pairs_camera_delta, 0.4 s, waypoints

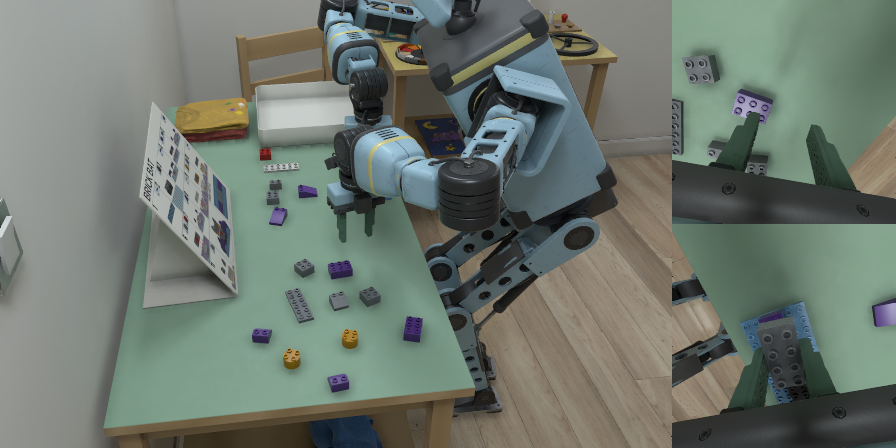R 78 -148 1603, 1 82 57, -100 2 0, 31. L 42 18 1378, 1 82 57, 93 -22 30, 48. Base. Camera 893, -1 -82 -57

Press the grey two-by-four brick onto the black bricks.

R: position x=+1 y=+1 z=-1 rotation rx=+0.0 ry=-0.5 rz=-0.3 grip=-31 | L: position x=+0 y=+0 z=+0 rotation rx=+0.1 ry=-0.2 rz=-0.5 | base forward=+13 left=-53 turn_left=+3.6
